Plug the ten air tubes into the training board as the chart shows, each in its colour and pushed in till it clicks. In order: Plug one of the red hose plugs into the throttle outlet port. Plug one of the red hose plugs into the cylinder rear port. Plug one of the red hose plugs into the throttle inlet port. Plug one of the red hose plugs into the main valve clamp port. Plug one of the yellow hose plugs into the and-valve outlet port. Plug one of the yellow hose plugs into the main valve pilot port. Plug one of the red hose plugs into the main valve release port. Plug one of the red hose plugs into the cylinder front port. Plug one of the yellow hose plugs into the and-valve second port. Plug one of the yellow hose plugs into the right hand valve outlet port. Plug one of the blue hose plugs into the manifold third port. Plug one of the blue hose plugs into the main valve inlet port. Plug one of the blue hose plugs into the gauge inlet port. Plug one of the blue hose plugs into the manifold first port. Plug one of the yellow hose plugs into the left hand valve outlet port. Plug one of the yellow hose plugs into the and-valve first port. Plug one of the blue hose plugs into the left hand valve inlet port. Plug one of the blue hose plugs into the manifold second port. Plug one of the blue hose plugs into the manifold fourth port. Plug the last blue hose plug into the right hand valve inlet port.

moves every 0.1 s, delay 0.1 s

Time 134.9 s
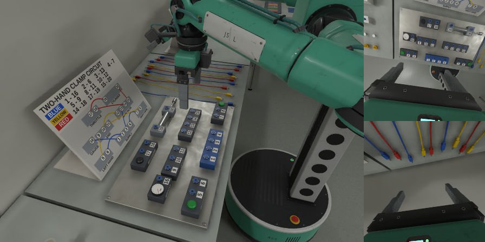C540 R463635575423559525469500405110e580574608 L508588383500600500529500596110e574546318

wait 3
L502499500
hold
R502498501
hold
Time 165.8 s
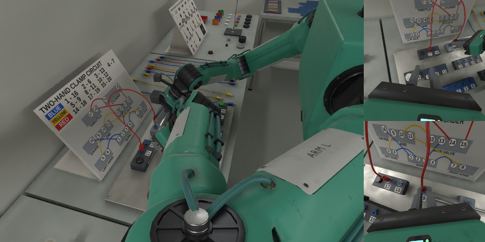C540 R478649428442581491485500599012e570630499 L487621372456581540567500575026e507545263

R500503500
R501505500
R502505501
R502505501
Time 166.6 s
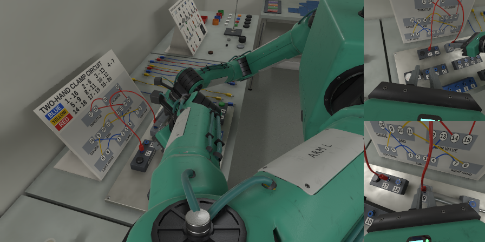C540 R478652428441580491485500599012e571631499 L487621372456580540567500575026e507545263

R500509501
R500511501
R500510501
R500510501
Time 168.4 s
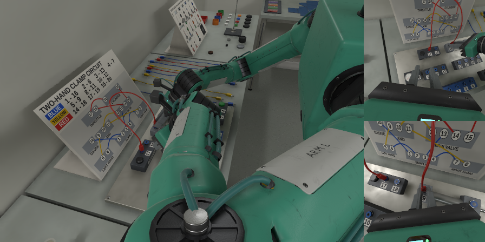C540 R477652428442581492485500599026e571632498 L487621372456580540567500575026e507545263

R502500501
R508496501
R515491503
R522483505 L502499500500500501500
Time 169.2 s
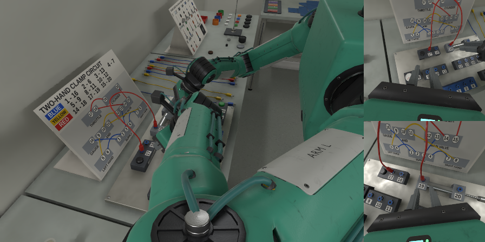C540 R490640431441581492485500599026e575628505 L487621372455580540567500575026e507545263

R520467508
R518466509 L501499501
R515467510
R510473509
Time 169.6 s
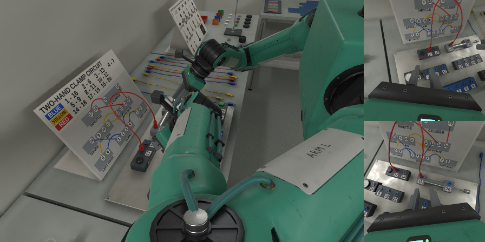C540 R497626435442581491485500599026e574624509 L487621372455580540567500575026e507545263

R506480507
R504489503
hold
L501499500
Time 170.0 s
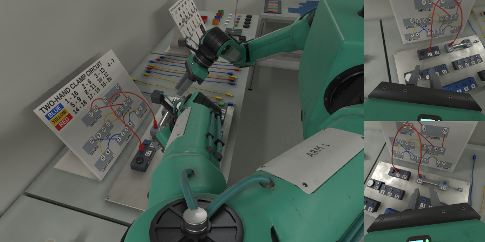C540 R499621437442581492485500599026e573621511 L487621372455580540567500575026e507545263

hold
hold
B500495500
B500487500
B501478500
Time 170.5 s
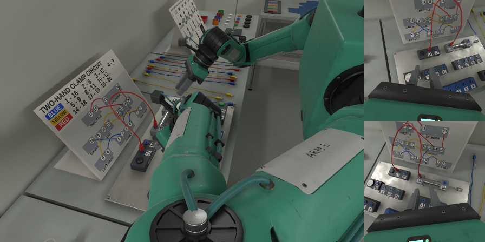C540 R499621438442581492485499599026e574621513 L488622373455580540567500575026e507545265

R502499504499500501500 B501469500
B501460500
B501452500
B501446500
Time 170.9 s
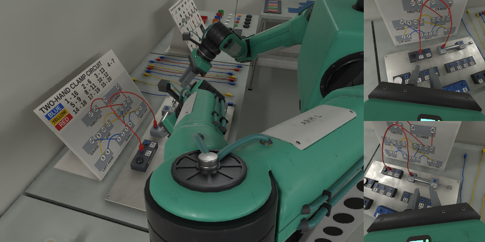C540 R504621454441580491486500599026e579621528 L492621389455580540567500574026e511545281

B501440500
B501435500
B502431500
R501500501 B502428500
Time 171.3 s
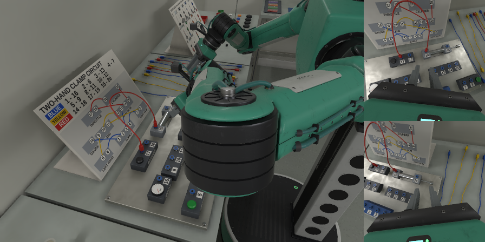C540 R511621479441580491485500599026e586621554 L499621414455580540567500574026e519545306

B502427500
B501427500
B501428500
B501431500
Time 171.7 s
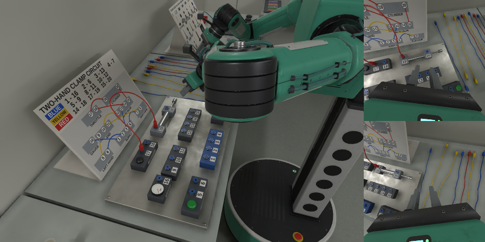C540 R519621509441580491485500599026e594622583 L508621444455580540567500575026e527545335

B502435500
B501439499
B501445499
B501452500
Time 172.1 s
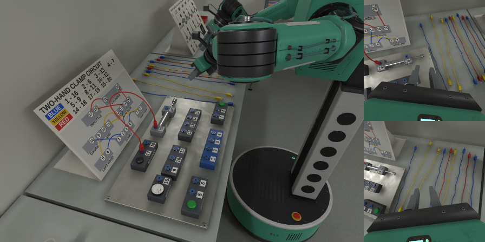C540 R526621531441580491485500599026e600622602 L514621466455580540567500574026e533545354

B501460500
B501468500
B501478500
B500487500
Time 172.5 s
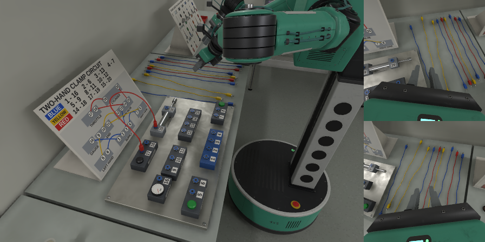C540 R530621547441580491485500599026e605622621 L519621483455580539567501575026e538545373

hold
hold
hold
hold
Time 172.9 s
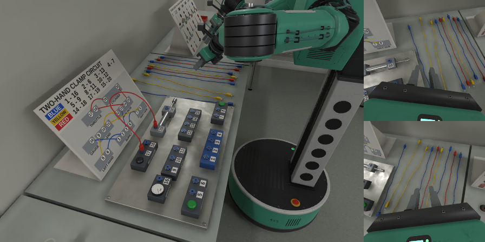C540 R531621548441580491485500599026e606622622 L519621483455580540567500574026e538545374

hold
hold
hold
hold
hold
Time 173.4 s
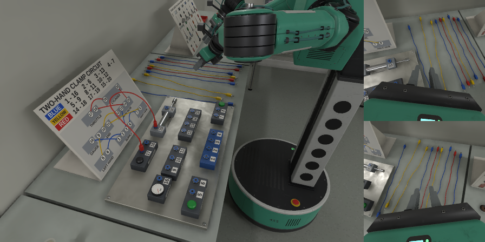C540 R531621548441580491486500599026e606622622 L519621483455580540567500574026e538545374

R499500499501498500500
R496500496504495501500
R493500492507490502500
R489501488510485503500e486487501
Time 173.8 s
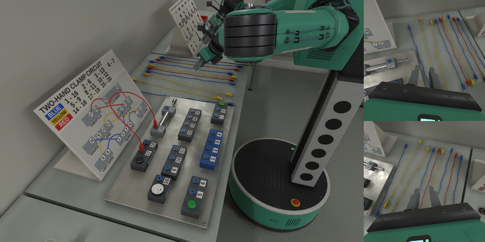C540 R529621546441580491478495597026e603620621 L519621483455580540567500574026e538545374

R486502485513481503500e483481502
R482503484516478504500e479478501
R480504483519474504500e477475500
R478506483522471505500e476471500
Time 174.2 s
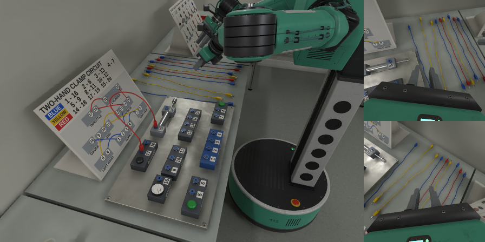C540 R521623540440579491450472582026e595612622 L519622483455580540567500574026e538546374

R475507485525469506500e475466499
R473509489528468506500e475462499
R471509494530467506500e475458498
R470508500532466506500e477455497
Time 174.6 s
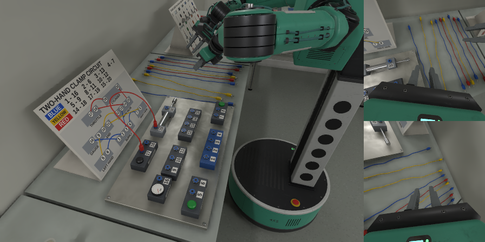C540 R509627535437577493426443535026e584596621 L519621483455580540567500574026e538545374

R468508507534467506500e479453497
R467506515535468505500e482452496
R466503522536469505500e485451495
R466498529536471504500e488450494
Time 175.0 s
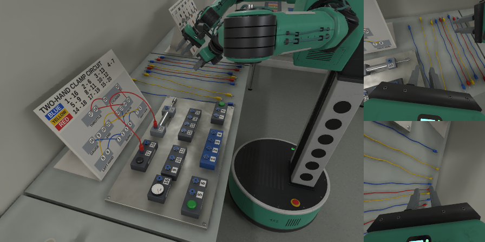C540 R495630540433574501430436468026e577576619 L519621483455580540567500574026e538546374

R466494535536474504500e490453493
R467489539535477503500e494454493
R470486540533480502500e496458493
R473483540530483501500e498463493
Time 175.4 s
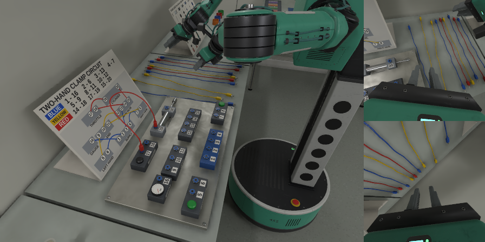C540 R482628553428568512449459425026e574561617 L519621483455580540567500574026e538546374

R477481538526485501500e500467494
R481481534522488501500e501473495
R485482529518491500500e501478495
R489485522514494500500e500484495
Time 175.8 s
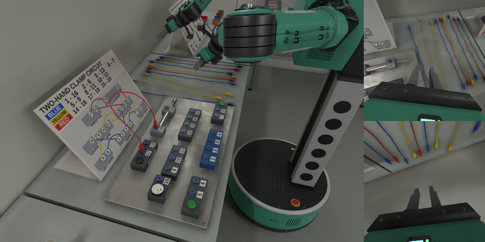C540 R471620569423561521468492406026e575544615 L519621483455580540567500574026e538545374

R494490514509496500500e500491497
R498494507e499496498
R501499503501500500500e499501499
hold
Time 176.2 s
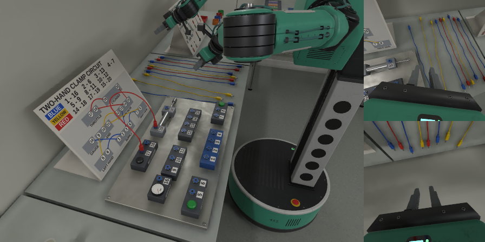C540 R469617573423559523471500404026e575541614 L519621483455580540567500574026e538545374

hold
L502499501
L507500507498499497500
L514501514496498493500
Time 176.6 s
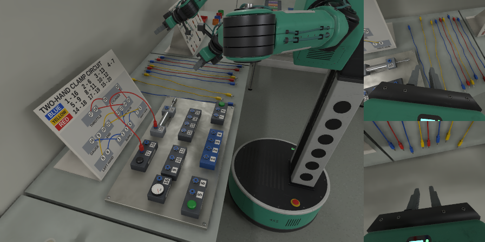C540 R470617573423559523471500404026e575541614 L520622484456581539566500575026e537545376

L520502522494497489500
L525504527492497486500
L527506528491496484500e476483554
L528508527491496484505e480487553
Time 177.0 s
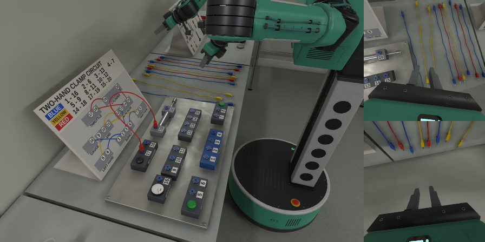C540 R469617573423559523471500404026e575541614 L529624494471592528562496578026e528539394

L527508525491496484500e483493550
L526509524491497484497e485499546
L525509524491496484500
L524510523491496484500
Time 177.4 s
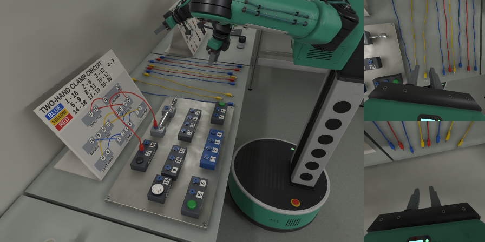C540 R470617573423559523471500404026e575541614 L539628504492599514556493582027e521537414

L523510522492496484500
L524510520492496484500
L524511518491496484500
L522512518491496484505
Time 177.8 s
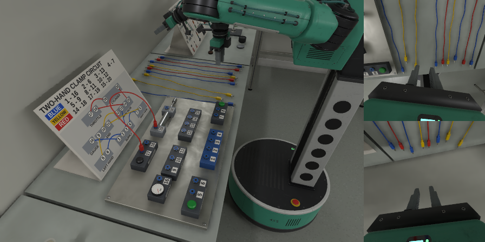C540 R470617573423559523471500404026e575541614 L549632513515599502549491587027e518543429

L520514518491496484500
L519514517492496484500e497525529
L518513516492496484500
L518512515492497484505
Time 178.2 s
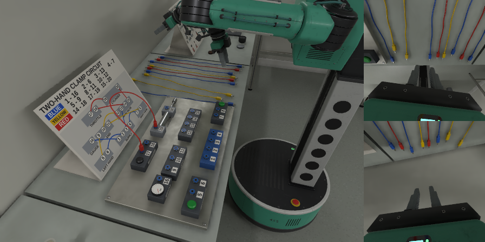C540 R470618573423559523471500404026e575542614 L557638520538592491542492590027e516553441

L518512515492496484505
L517514515491496485503
R501499499 L516516514491496485500
L516517513491496484505
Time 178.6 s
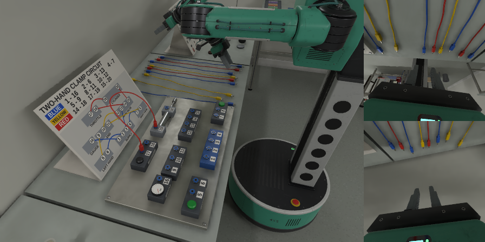C540 R470617573423559523471500404026e575542614 L563644527558580482535495593034e516566451

L515519512492496484500
L513520511492496485500e508535520
L510518508493497488500e508529517
L507514505495498491500e507523512
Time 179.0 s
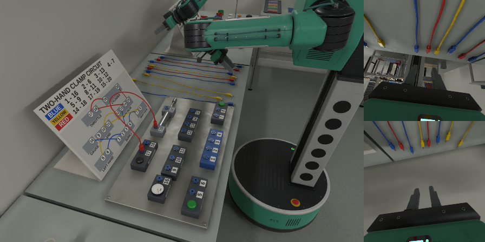C540 R470617573423559523471500404026e575542614 L568652532574563477530499595038e519580459

L504508502498498495500
L502502499499499498505
hold
hold
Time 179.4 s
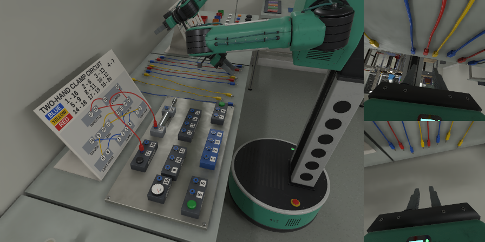C540 R470617573423559523471500404026e575541614 L569654532578558477528500596043e520584460

L501500500500500501497
hold
hold
hold
L500501499501500500479
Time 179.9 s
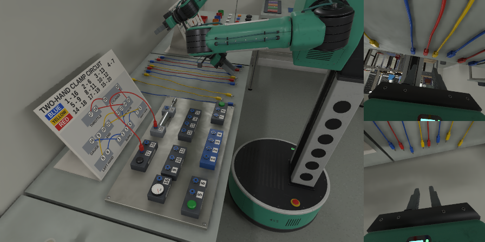C540 R470617573423559523471500404026e575542614 L569654532577559477528501596040e520584460

L500503499501501500500
L501506498
L501509498500501500500
L500512498
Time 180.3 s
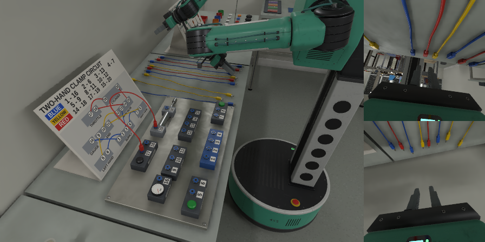C540 R470617573423559523471500404026e575542614 L569656532577559476529500596019e521586461

L500512498
L501512498
L501511499
L501510499
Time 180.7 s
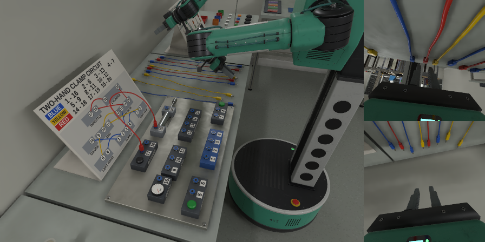C540 R470617573423559523471500404026e575542614 L569662532577559476530500595019e522589461

L500508499
L501507499
L501504500
L501502500e502499504
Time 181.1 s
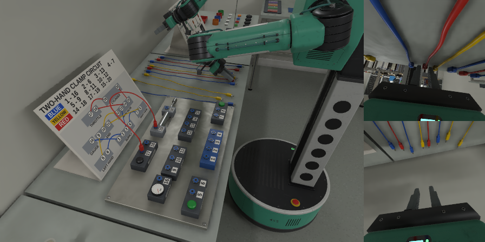C540 R470617573423559523471500404026e575542614 L569665532577559476530500596019e522591462

hold
hold
hold
L501499499500500500481
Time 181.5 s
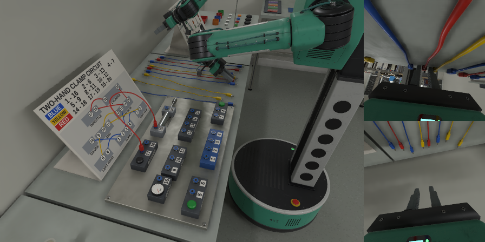C540 R470617573423559523471500404026e575541614 L569666532577559476530500596019e523590462

hold
hold
hold
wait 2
L502491498501501503500
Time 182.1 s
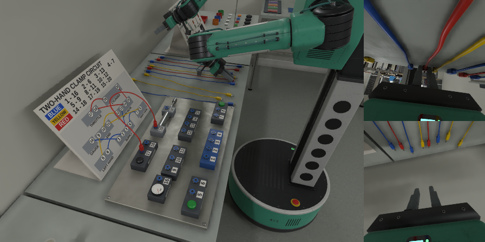C540 R470617573423559523471500404026e575541614 L569666532577559476530500596012e523590462

L503483497503501506500
L503478495504501510500
L504478493505502513500
L503482492506502514500
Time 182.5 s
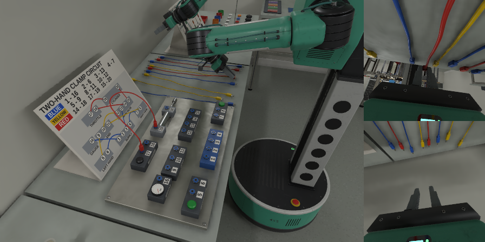C540 R470617573423559523471500404026e575541614 L570659531570568478531499595012e519580459

R501500499500500500505 L503487492506502515500e494468494
R501505497 L502491491506502515500e496468497
R500513494 L501492491506502515500
R499522491 L500493490506502515500
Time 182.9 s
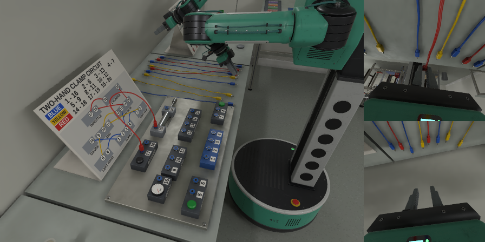C540 R470619573423559523471500404031e574543614 L571654527553583482535498594012e517567457

R498530489501499500505 L500493489506502515500
R498532489 L499493487506502515500
R498532490500500501503 L498494486506502515500
R498531489 L498495486506502516500
